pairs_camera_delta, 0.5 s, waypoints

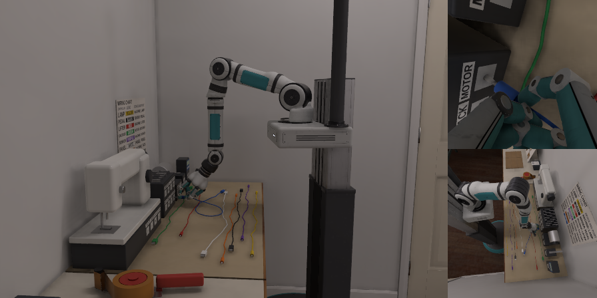R -185 237 1893, -58 79 18, 60 57 -56, 17, tips 0 19 120, 7 -4 132, -15 -14 91, -6 7 131, -27 -9 146. Base. Camera 561, 0 -99 -15

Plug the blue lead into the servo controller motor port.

position x=-6 y=+0 z=+0 rotation rx=-0.1 ry=-1.1 rz=+0.6 grip=+2 thumb thumb_x=+0 thumb_y=+9 thumb_z=-13 index index_x=-5 index_y=+3 index_z=-3 middle middle_x=+2 middle_y=-3 middle_z=+2 ring ring_x=+5 ring_y=-4 ring_z=-5 little little_x=+0 little_y=+0 little_z=+0 | base forward=+0 left=+0 turn_left=+0.0
